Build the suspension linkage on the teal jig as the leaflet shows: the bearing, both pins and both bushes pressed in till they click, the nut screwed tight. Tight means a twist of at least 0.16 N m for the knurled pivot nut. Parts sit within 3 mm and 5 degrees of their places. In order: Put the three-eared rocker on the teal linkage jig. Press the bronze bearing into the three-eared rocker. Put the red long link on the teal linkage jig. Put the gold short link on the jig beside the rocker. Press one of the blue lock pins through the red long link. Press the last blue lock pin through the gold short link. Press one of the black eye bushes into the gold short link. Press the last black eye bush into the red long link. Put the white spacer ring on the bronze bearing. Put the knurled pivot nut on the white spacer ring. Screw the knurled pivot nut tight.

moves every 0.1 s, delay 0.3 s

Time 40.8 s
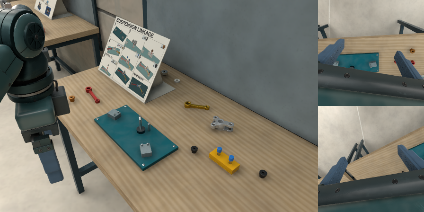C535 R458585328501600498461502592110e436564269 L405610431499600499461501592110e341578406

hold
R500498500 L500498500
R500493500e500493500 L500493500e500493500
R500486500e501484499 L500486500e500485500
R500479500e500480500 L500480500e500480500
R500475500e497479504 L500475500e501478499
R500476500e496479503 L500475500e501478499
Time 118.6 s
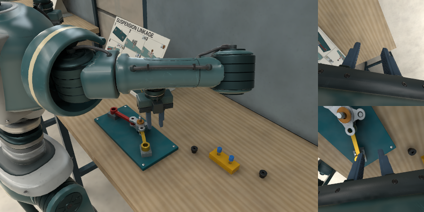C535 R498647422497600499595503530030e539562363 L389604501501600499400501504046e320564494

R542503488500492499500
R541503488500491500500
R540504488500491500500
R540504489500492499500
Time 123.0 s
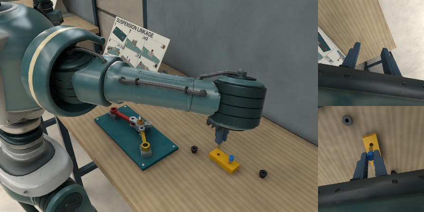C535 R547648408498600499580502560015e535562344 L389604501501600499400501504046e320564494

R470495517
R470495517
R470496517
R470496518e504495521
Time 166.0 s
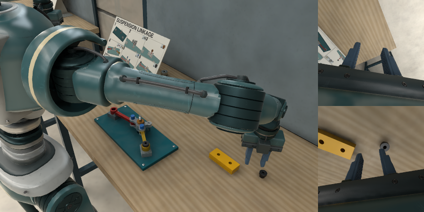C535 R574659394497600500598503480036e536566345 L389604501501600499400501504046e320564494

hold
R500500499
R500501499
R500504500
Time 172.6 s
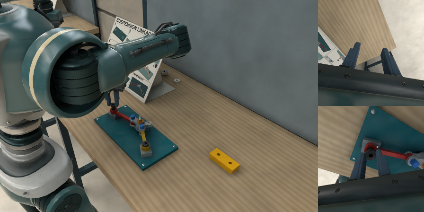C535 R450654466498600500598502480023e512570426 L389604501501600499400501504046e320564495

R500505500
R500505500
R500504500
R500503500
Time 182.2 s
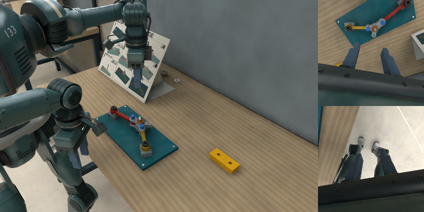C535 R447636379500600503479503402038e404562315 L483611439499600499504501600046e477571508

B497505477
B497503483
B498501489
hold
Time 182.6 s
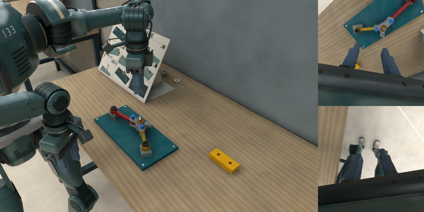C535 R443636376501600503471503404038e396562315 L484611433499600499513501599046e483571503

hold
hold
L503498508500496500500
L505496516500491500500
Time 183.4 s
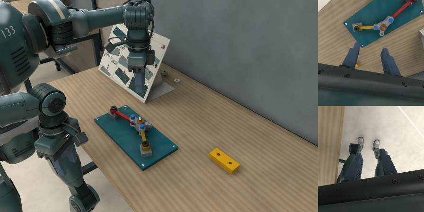C535 R442636375501600503468503405038e392562315 L486609437499600499503501600046e482570506

L510493530500482500500
L510492531500482500500
L510492531500482500500
L510493531501481500500
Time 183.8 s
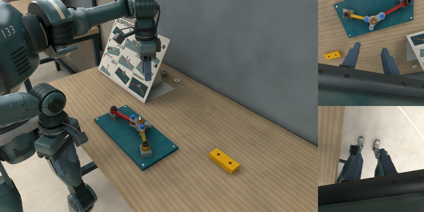C535 R442636375501600503468503405038e392562315 L489606450499600499475501597046e472568516

L510493530501482500500
L510492529500482500500e483501511
L510492530500482500500
L510493531501482500500
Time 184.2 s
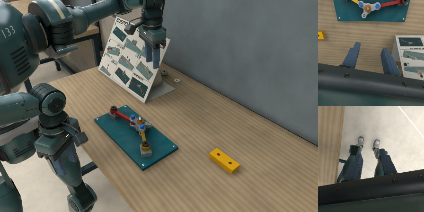C535 R442636375501600503468503405038e392562315 L492603462499600499449501586046e462567524

L511494530501482500500e482489509
L511494530500482500500e481483508
L510494530500482500500e479480508
L509495530500482499500e480477505
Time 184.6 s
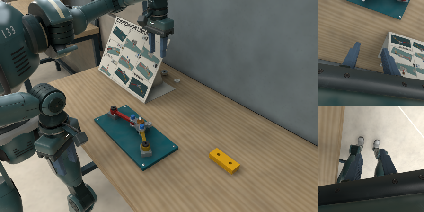C535 R442636375501600503468503405038e392562315 L496600475500600499427501568046e454565528

L508496530501482499500e482481504
L508497530501482500500e486489503
L509500530500482500500
L510501529500482500500
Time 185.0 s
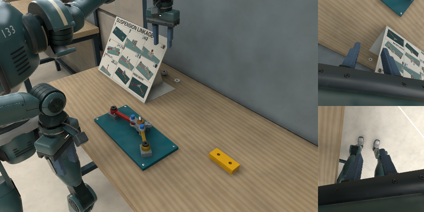C535 R442636375501600503468503405038e392562316 L500597487500600499411501545046e445557530

L510500529500481500500
L509500530500482500500
L509500530500482499500
L509501529501482499500
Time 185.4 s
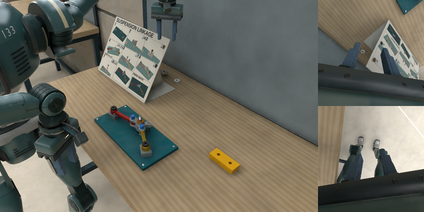C535 R442636375501600503468503405038e392562315 L505597499500600499401500517046e442554531

L509501529501482500500
L509501529500482500500
L509501528500482500500
L510501528500482500500
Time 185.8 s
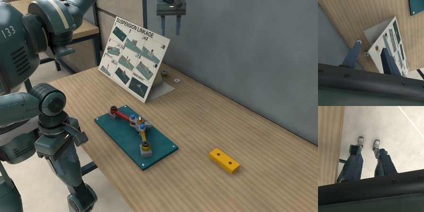C535 R442636375501600503468503405038e392562315 L509597511501600499401501489046e441553531

L510501529501482500500
L509501530501482500500
L508500531500482499500
L508500530500482499500
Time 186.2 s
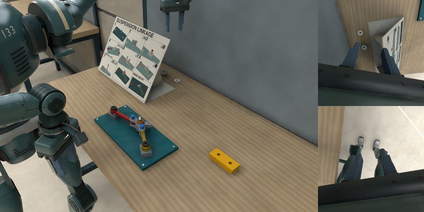C535 R442636375501600503468503405038e392562315 L513598522501600499406500465046e442553531

L507501523501486500500
L505501515501491500500
L503500507
L501500502500499500500
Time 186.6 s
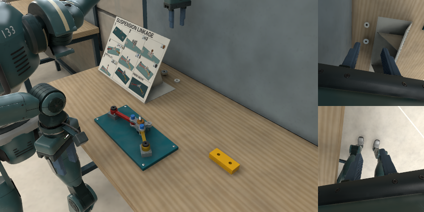C535 R442636375501600503468503405038e392562315 L518598534501600499419501441046e445553529

hold
hold
hold
hold
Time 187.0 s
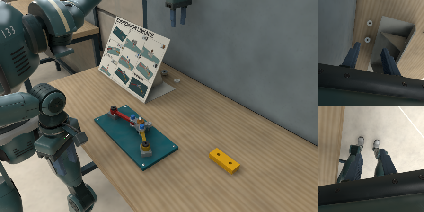C535 R442636375501600503468503405038e392562315 L519598537501600500423501436046e448553529

hold
Le498487497
Le498477494
Le499475492
Le500477491
Le502477489
Le503477488
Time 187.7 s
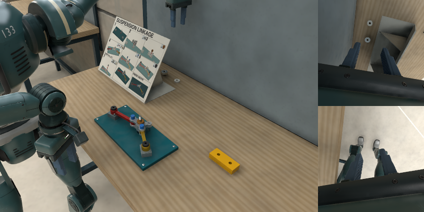C535 R442636375501600502468503405038e392562316 L519598537501600500423501436046e447545527

Le504478487
Le505479485
Le506481484
Le508482483
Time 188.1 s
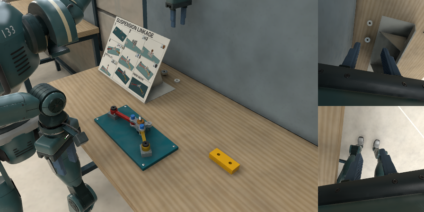C535 R442636375501600502468503405038e392562316 L519598537501600500423501436046e449535521

Le509484483
Le509485482
Le510487482
Le510489483
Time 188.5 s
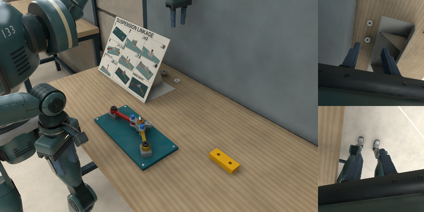C535 R442636375501600502468503405038e392562316 L519598537501600500423501436046e453527514

hold
hold
hold
hold
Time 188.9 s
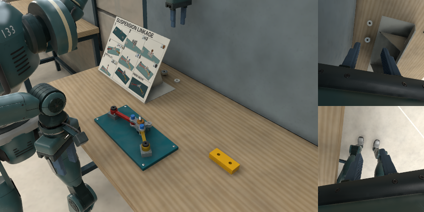C535 R442636375501600502468503405038e392562316 L519598537501600500423501436046e457523507

hold
L499508500
L499517500e497508509
L500526499e496515515
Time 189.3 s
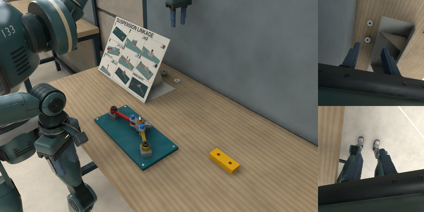C535 R442636375501600503468503405038e392562316 L519598537501600500423501436046e457523508

L501532499e497519517
L501535500e499521517
L502535501e500523516
L501536501
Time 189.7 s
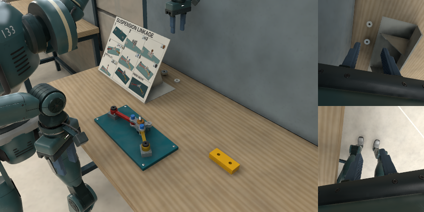C535 R442636375501600503468503405038e392562315 L519609537501600500423501436046e455529513

L500536501
L500535500
L500535500
L500535501
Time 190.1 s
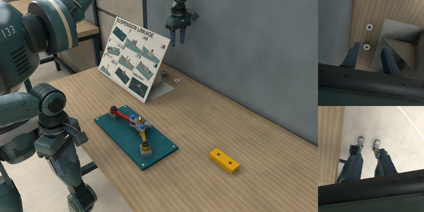C535 R442636375501600503468503405038e392562315 L519625537501600500423500436046e457538518

L500534501
L501534501
L501534501
L502534501
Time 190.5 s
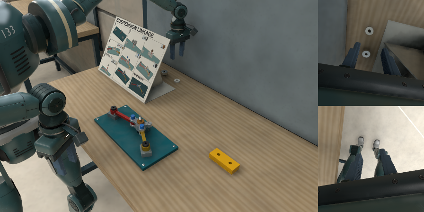C535 R442636375501600503468503405038e392562315 L519639537501600500423501436046e460544519

L502534501
L501527501
L501517501
L500508501
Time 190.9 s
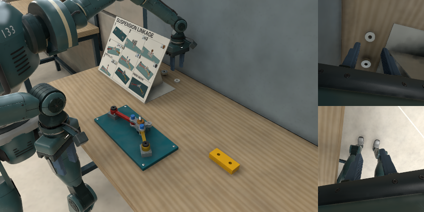C535 R442636375501600503468503405038e392562315 L520656538501600499423500436046e466556519

hold
hold
hold
hold
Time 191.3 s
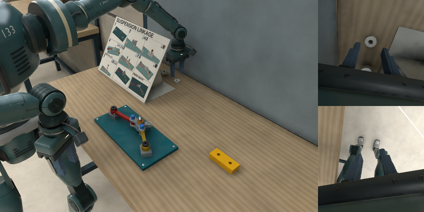C535 R442636375501600503468503405038e392562315 L520661538501600500423501436046e468559519

hold
L501502500
L501505500
L501508500
L501510500
L500511500
L500511500
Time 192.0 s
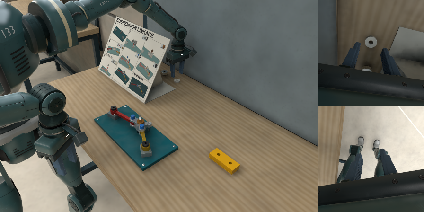C535 R442636375501600503468503405038e392562316 L520662538501600500423501436046e468561518

L500511500
L501510500
L501508500
L500506501
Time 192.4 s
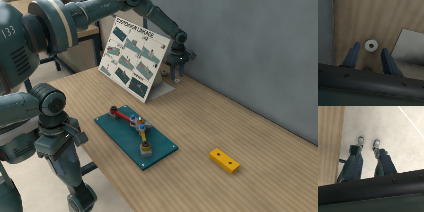C535 R442636375501600503468503405038e392562316 L521667538501600500423501436046e470564517

hold
hold
hold
L500500500500500500460
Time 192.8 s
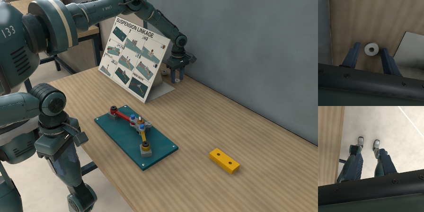C535 R442636375501600503468503405038e392562316 L521670538501600500423501436046e471566517

L500500500500500500460
L500500500500500500460
L500500500500500500465
hold
hold
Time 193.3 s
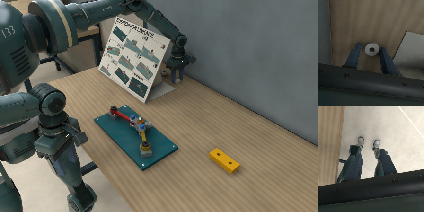C535 R442636375501600503468503405038e392562316 L521670538501600500423501436031e471566517

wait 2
L500490499
L500478497
L502469493
L505465488
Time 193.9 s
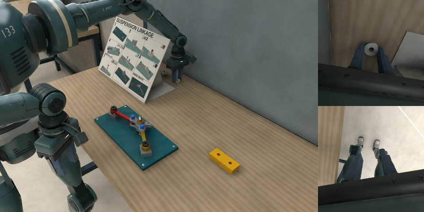C535 R442636375501600502468503405038e392562316 L521670538501600500423501436028e470565517

L509464485
L513466482
L517471477500501500500
L520475473500502500500
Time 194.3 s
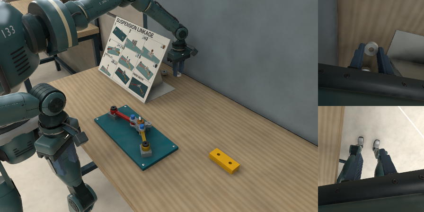C535 R442636375501600502468503405038e392562316 L523656534501600500423501436028e466555519

L521478470500502500500
L521480469500503500500
L516484471500505500500
L510487473499507500500
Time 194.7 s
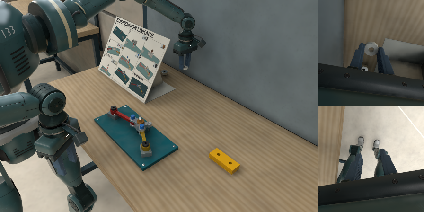C535 R442636375501600502468503405038e392562316 L530643524501600500422501438028e467552517

L502493478499511500500
L496497483500516500500
L493498484500518500500
L490499483500518500500
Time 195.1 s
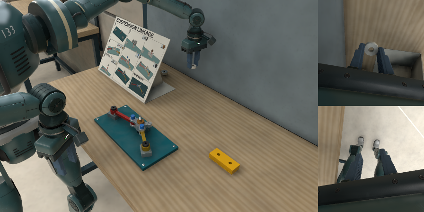C535 R442636375501600502468503405038e392562316 L536636511501600500416501446028e468553516

L489499483499518500500
L489499484499518500500
L489499484500518500500
L489500483500518501500
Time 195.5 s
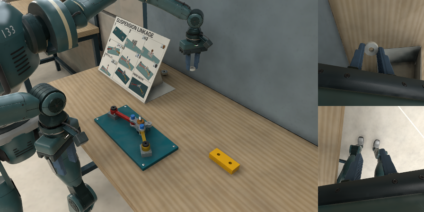C535 R442636375501600502468503405038e392562316 L532636505501600500406501467028e467550517

L490500484500518501500
L490500484500519500500
L490500484500518500500
L490500484500518500500
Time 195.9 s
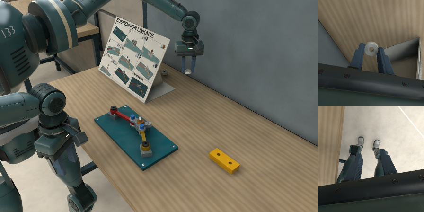C535 R442636375501600503468503405038e392562316 L526635498501600499400501498028e464547518

L490499484499518500500
L490499484499518500500
L490498484500518500500
L490498484500518500500
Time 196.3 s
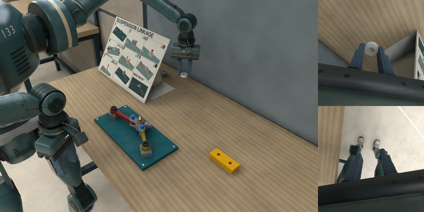C535 R442636375501600502468503405038e392562316 L521635492501600499404501527028e463546518

L489500484500518501500
L489501484500518501500
L489501484500518500500
L488501484500518500500
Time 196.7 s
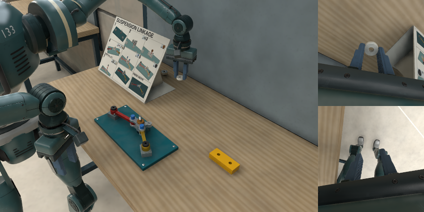C535 R442636375501600502468503405038e392562316 L517635487501600499413501550028e462545518

L488502485500518500500
L488502485500518500500
L488502485500518500500
L487502486500518500500
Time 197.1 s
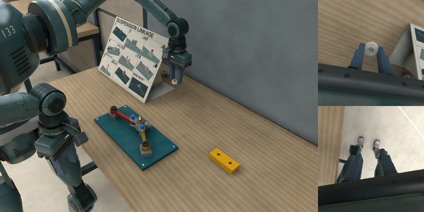C535 R442636375501600502468503405038e392562316 L512635481500600499433501574028e462545518

L487502486499518500500
L487501485499518501500
L487502484500518501500
L487502485500518500500
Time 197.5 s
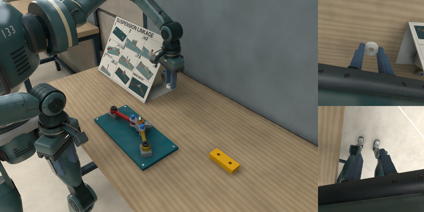C535 R442636375501600502468503405038e392562316 L507636476500600499453501588028e462545518

L486502486500518500500
L486502486500518500500
L486502485500518500500
L487502485500518500500
